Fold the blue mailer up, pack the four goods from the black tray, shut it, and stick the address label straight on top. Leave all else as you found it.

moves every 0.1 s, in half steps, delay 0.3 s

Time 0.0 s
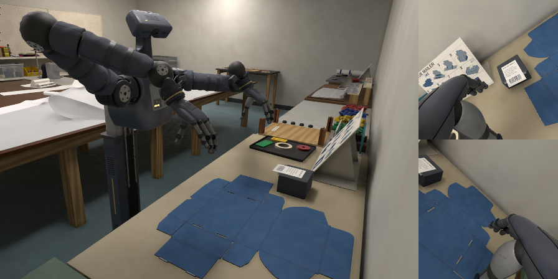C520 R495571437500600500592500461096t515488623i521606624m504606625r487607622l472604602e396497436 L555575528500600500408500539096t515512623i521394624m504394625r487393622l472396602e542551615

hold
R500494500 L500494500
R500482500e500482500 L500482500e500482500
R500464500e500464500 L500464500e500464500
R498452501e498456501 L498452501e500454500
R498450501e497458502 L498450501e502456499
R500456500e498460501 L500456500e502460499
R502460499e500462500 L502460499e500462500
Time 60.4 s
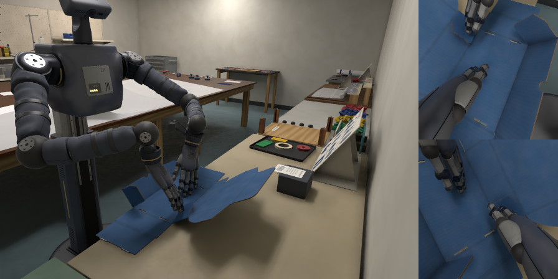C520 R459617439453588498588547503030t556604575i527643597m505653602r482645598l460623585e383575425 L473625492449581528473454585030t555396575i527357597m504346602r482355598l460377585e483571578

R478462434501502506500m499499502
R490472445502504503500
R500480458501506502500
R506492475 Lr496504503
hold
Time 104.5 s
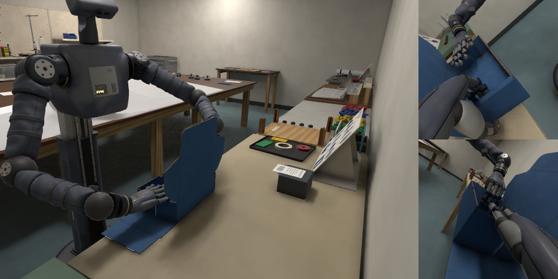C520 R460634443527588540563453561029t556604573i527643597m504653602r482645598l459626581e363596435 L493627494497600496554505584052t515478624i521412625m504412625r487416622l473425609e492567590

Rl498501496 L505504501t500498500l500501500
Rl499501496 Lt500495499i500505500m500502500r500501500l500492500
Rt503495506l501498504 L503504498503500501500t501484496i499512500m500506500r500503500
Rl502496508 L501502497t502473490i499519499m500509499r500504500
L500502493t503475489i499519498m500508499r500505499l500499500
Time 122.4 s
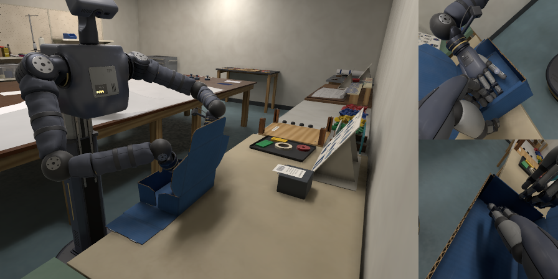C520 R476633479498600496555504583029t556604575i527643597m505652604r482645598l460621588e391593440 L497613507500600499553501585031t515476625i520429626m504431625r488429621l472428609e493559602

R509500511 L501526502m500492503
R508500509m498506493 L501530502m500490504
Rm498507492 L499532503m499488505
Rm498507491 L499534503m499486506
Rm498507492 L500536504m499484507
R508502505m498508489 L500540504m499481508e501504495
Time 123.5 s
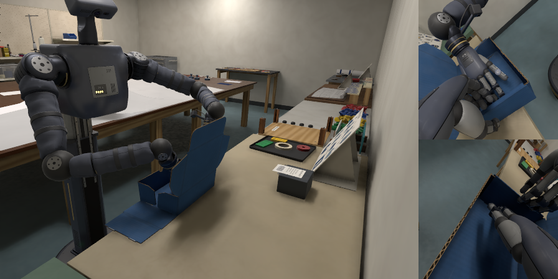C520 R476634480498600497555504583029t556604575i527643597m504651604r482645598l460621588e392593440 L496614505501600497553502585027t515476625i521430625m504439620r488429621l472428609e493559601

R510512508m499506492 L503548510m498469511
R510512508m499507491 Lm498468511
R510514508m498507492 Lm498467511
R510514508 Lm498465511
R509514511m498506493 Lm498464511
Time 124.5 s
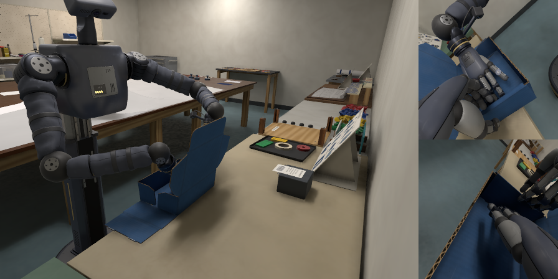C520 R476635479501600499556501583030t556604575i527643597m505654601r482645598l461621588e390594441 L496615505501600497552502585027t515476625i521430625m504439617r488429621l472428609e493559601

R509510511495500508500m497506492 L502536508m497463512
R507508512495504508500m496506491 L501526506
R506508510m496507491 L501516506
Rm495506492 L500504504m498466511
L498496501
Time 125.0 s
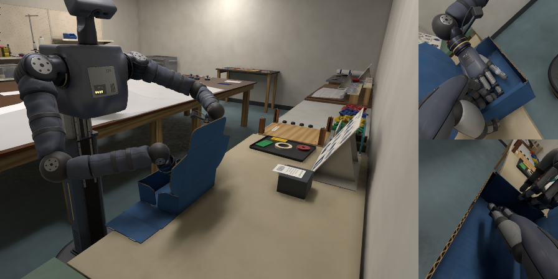C520 R476636479500600499556500583030t556604575i527643597m506654601r482645598l461621588e390594441 L496615505501600498552501585028t515476625i521430625m504436617r488429621l472428609e493559601

Rm497504494 L502484499m500496501
Rm499502497 L504478502500502500500m502521498
Rm501501499 L505490509500504500500m502524497
R498498501m501499502 L506504510
R500494500m502498503 L506512506m500506498
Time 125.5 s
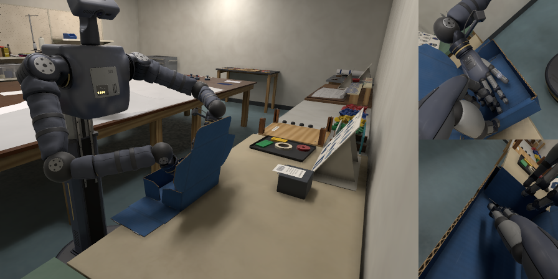C520 R477636480498600498557503582033t556604575i527643597m501660592r482645598l461621588e391594441 L497612507500600500553500585040t515476625i521430625m503414628r488429621l472428609e493558602

R500488500m502497503 L504516502m500502499
R499486498m503497504 L500514500
R500488500m502498502 L497510499t499500500
R500496500m502498501
Rm501500499l500499501 L500510500
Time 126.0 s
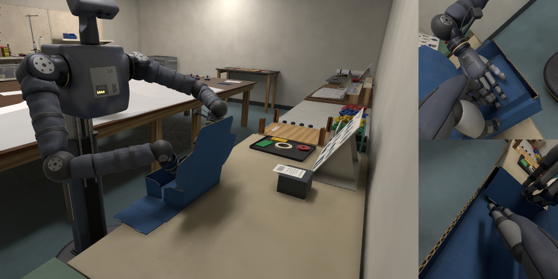C520 R477634480498600497557504582031t556604575i527643597m503656600r482645598l461621588e391594441 L498613508500600500554500584032t516476624i521430625m504430625r488429621l472428609e493558602

Rm501501498l499502497 Lt500501500
Rm501502496
Rm500502496
Rm500503494
R499502498m500504493
Rm500505492l500502497
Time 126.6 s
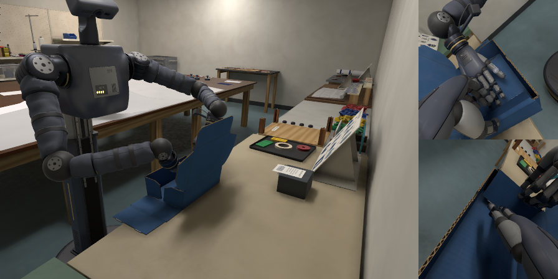C520 R477633480498600497557504582029t556604575i527643597m505651605r482645598l460621588e391593440 L498614508500600500554500584031t515476624i521430625m504430625r488429621l472428609e493558602

Rm500505491
Rm500506490 Lt499502501
Rm499505490
Rm499504492
Rm499501497 L500514500
Rm500499500 L500520500
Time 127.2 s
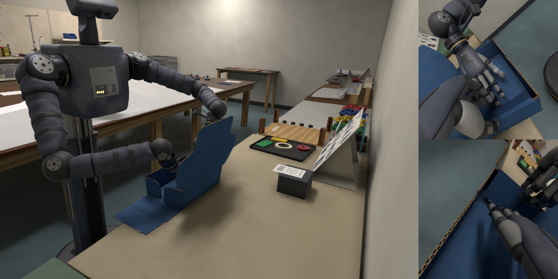C520 R476633480497600497557504582032t556604575i527643597m505657596r482645598l461620588e391593440 L498614508500600500554500584032t515476624i521430625m504430625r488429621l472428609e493558602

Rm500498502 L499524503
R503502501m500498503 L499530503
R507502503m500498504 L501532502t500501501
R509504506m501498505 L500534500
Rm500498505 L501516497
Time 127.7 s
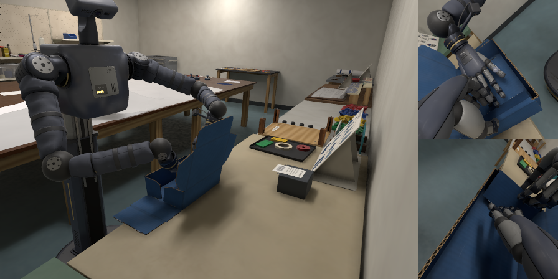C520 R476633480498600497557504582032t556604575i527643597m504658592r482645598l461620588e391593440 L497614508501600500554500584032t514476624i521430625m504430625r488429621l472428609e493558602

Rm500498504 L497508499t501497499
L496506498t501496499
Rm500498503 L498508497t501495499
R500504500m500498503 L499510498
R500506500 L499510498t501494499
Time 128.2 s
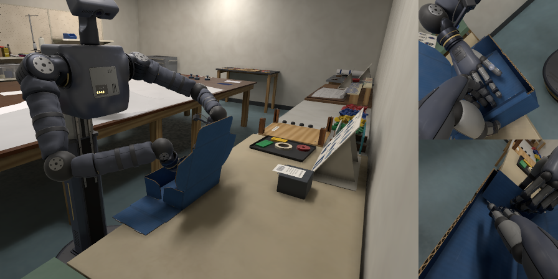C520 R477633481498600497557503582031t556604575i527643597m505655599r482645598l461620588e392594441 L497620508500600500554500584035t514480625i521430625m504430625r488429621l472428609e492561601

R500508500m499498503 L498508497
R501508502m499498503 Lt501494499
R501508502 L498504497
R500508500m500498502 L498502497t501494499
R500510500
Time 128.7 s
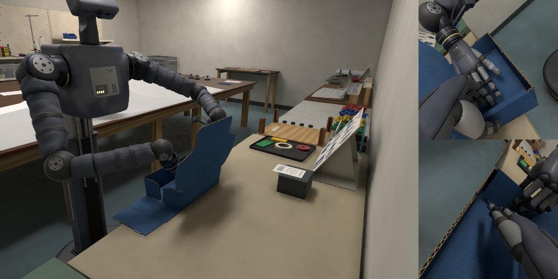C520 R477634481498600497557503582030t556604575i527643597m504654601r482645598l461621588e391594441 L497621508500600500554500584034t515478624i521430625m504430625r488429621l472428609e492561601

R500510500 Lt500493499
R501506502 Lt500494500
R501504502
Rm500502498
R500502500
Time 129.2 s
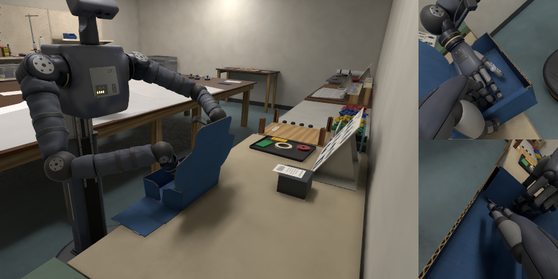C520 R477637481497600497557504582028t556604575i527643597m504650605r482645598l461621588e391594442 L497622507500600500554500584031t516475624i521430625m504430625r488429621l472428609e492562601

Rm500503498 L499502498t500496499
Rm500503497
Rm500503496 Lt500497499
Rm500503497
Rm500504496 Lt500498500i500504500m500504500r500503500l500504500
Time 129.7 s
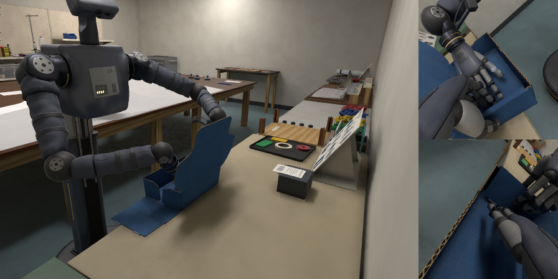C520 R477637481498600497557503582029t556604575i527643597m504651605r482645598l461621588e391594442 L497621507500600500554500584031t515475624i521430625m504430625r488429621l472428609e492562601

Rm500504496 L497504502497504502500t500499500m500505500r500504500l500505500
Rm500505494 L495508503493506504500t500499500i500504500m500505500r500504500l500505500
Rm500503496 L495510508493504504500t500499500i500505500m500505500r500504500l500506500
Rm500503496 L497510507493504504500m500505500r500504500l500506500
Rm500503496 L499510505i500505500m500505500r500504500l500506500
Rm500504495l500499501 L501510506i500505500m500505500r500504500l500506500
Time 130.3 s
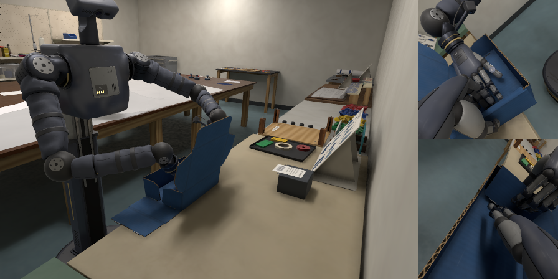C520 R477637481497600497557504582030t556604575i527643597m504653603r482645598l461621588e391594442 L496623508498600497556503583028t515477625i521435625m504435625r488433621l472433609e491563602

Rl499502497 L501508506t501491498i500502499m500501499r500507500l500503500
Rm500504495 L502510508502500499500t502478494i499508497m500503498
L504508507503500498500t503467488i499513494m500506497
Rm500500499 L504508507503500498500t504467487i499516493m500508496r500504498
Rm500498502 L503508505503500498500i499518493m501510496r501506498l500502500
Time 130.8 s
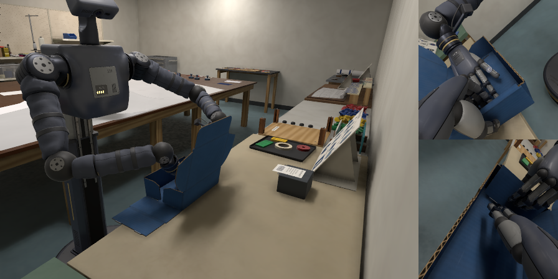C520 R477637481497600497557504582031t556604575i527643597m505656600r482645598l461620589e392594442 L496624509496600495557506582021t515476625i521440625m504441625r488440621l472441609e490564603

Rm500497504l500502497 L503508505503500498500t503473489i499518493m501510496r501506498
Rm500497504 L504508507506500499500
hold
L505510509503500498500
L505510509503500498500
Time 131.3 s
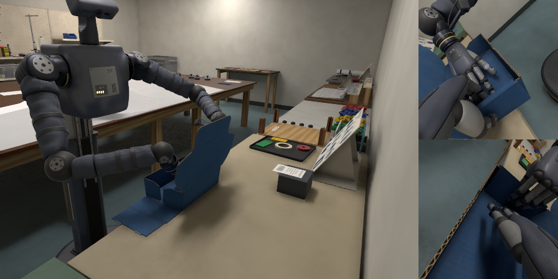C520 R477637481498600497557504582031t556604575i527643597m505655600r482645598l460620588e392594442 L497625510498600497558503582011t515467622i520441624m504442624r488443621l472443610e490563602

L503510505503500498500
L501510502
L500510500
L500510500
hold
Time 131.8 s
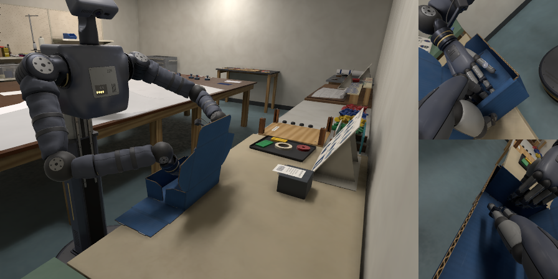C520 R477637481498600497557504582030t556604575i527643597m505653602r482645598l461620588e391594442 L498625511499600499558501581010t515466622i520442624m504442624r488444621l472443609e491563602

hold
R509498506
R516498514 Lt502474490i500517493m500508497r500505498
R515498517
R514500515
R511500514
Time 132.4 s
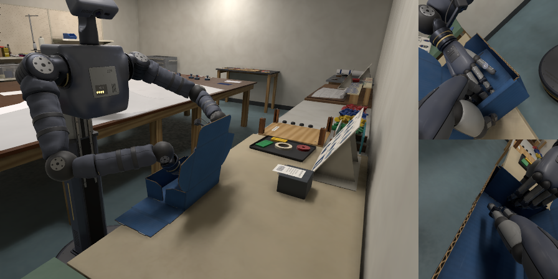C520 R479637483497600497557504582030t556604575i527643597m505653602r482645598l461620588e393594443 L497625511500600500558501581010t515467623i520442624m504443624r488445621l472443609e491563602

R509502515
R507504512
R506506510
Rm500502498
R501502502m500502498 Lt502477491m500505498r501504498
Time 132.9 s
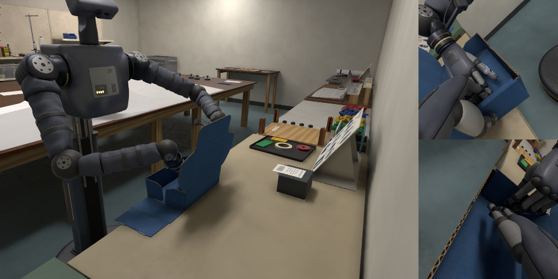C520 R481637487498600497557503582029t556604575i527643597m505652603r482645598l461620588e396594445 L498626511500600500558500581006t515466623i521445624m504445623r488446620l472443609e491563602

R500506500m499502497
R501510502
R501514502m499502497
R501514502
Rm500501499
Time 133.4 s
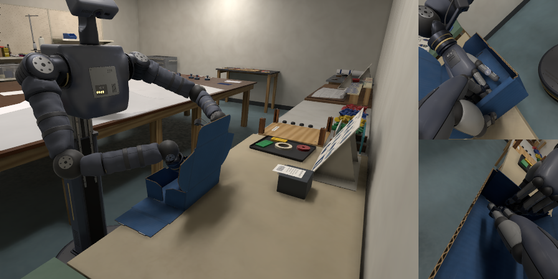C520 R482638487498600497557503582030t556604575i527643597m504653602r482645598l461620588e396594446 L498626511500600500558500582004t515464622i521445624m504446623r488447620l472443609e491563602

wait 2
Lt501488496i499507497m500502499r500502499
Lt500501500i500501500m500501500r500501500
Rm499500500 Lt500501500i500498500m500498500r500498500l500498500
Lt500502500i500497500m500497500r500497500l500497500
Rm499500501 Lt500502499i500495500m500495500r500495500l500495500
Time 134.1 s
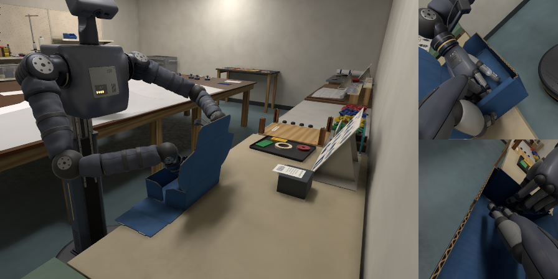C520 R482639487499600499557502582030t556604575i527643597m504654601r482645598l461620588e395595446 L498626511500600500558500581005t515465622i521445624m504446624r488447620l472443609e491563602

Lt500507500i500491501m500487501r500490501l501491500
Rm499498502 Lt500509501i500490501m500484502r500489501l501490500
Rm500497503 Lt500509502i500492501m500482503r500489501l500491500
R501504502 Lt500503502i500495501m500482504
Lt500499501m500481505
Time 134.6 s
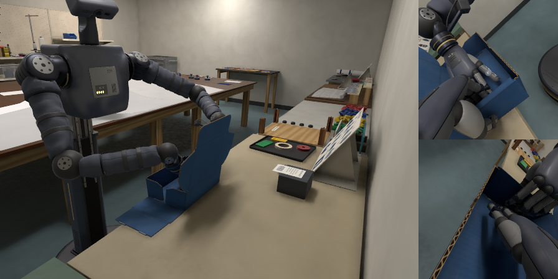C520 R482639487499600499557502582031t556604575i527643597m504656599r482645598l461620588e395595446 L498627511500600500558500581019t515472623i521437624m504441622r488439620l473435610e491563602

Lm500480504r500498501l500499500
Lm500480504
Rm500496505 L494498494m500480504
R502502503495498503500m500495506 L493486492m500479504
L495474491e508484498
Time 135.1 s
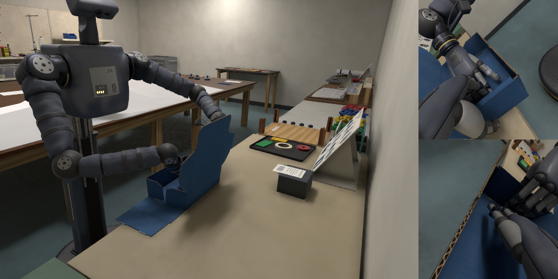C520 R482639487499600499557501582031t556604575i527644597m504656598r482645597l461620588e395595446 L498626512500600500558501582029t515477625i521431625m504436623r488430621l473428610e490563603

L498468497m499485502
L499460498m499491502
Rm500495506 L500450500m499498501
Rm500494506 L508450505502498499500m500512499
L517460513500496500500m500514498
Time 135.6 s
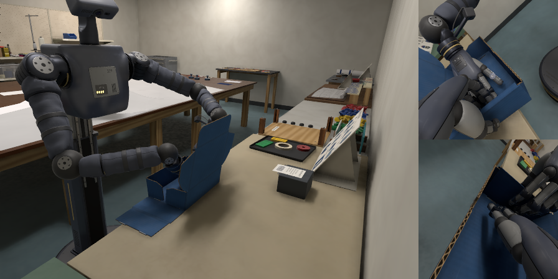C520 R482639487499600499557501582031t556604575i527644597m504655600r482645597l461620588e395595446 L497620511500600500558500581038t515476625i521431625m504416627r488429622l473428610e492560603

Rm500493507 L523476519501494502500m500511498
L524488520501494502500m500505499
L519496516500494500500
Rm501493507
Rm501493508
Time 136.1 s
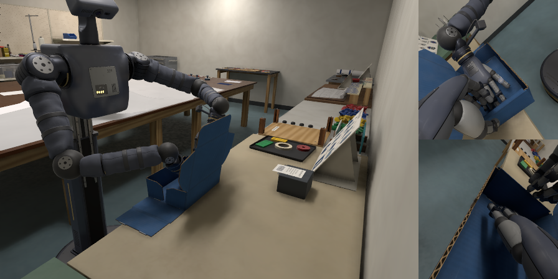C520 R482639487499600499557502582030t556604575i527644597m504654600r482645597l461621588e395594446 L500610513500600500556500583032t515476625i521431625m504428626r488429622l473428610e492556606

Rm501493508
Rm501492508
Rm501493508 L501508502
L502518503
L502524503
L503520501
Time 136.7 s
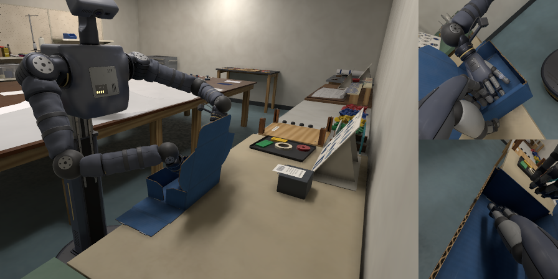C520 R482638488499600499557501582030t556604575i527644597m504653601r482645597l461621588e395594446 L502610515500600500554500584031t515476625i521431625m504430626r488429622l473428610e492556607

L501518502
Rm501493507 Li500499500
hold
hold
L502508503m500497502
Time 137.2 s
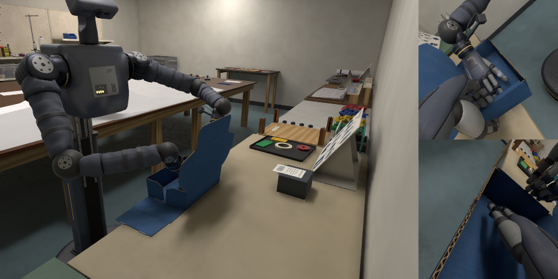C520 R482638488500600499557501582030t556604575i527644597m504654602r482645597l461621588e395594446 L503613515500600499554501584030t515476625i521431625m504432625r488429622l473428610e491557607

L502502503i500498501
L503498505
L503496505m500497501
L503502505i500501500
L502510503m500500499
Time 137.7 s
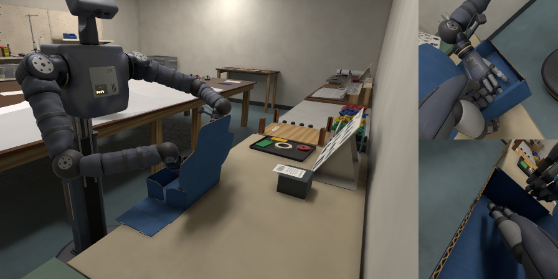C520 R482638488500600499557501582030t556604575i527644597m504654602r482645597l461621588e395595446 L503612516499600500554501584031t515476625i521429626m504430625r488429622l473428610e491557608

Rm501492508 L501514502m500502499
L501516502i500503500
L502516503i500503499
hold
Li500503499
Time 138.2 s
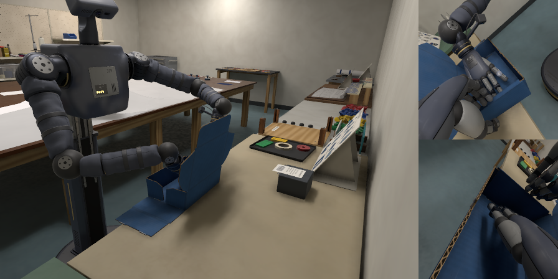C520 R482638488500600499557501582030t556604575i527644597m504654602r482645597l461621588e395594446 L503613516499600499554501584033t515476625i521428626m504429625r488429622l473428610e491557608

Li500503500
L503516505
Rm502493508 L503520505m500499501
L504526502
Rm502492508 L504530502i500503500
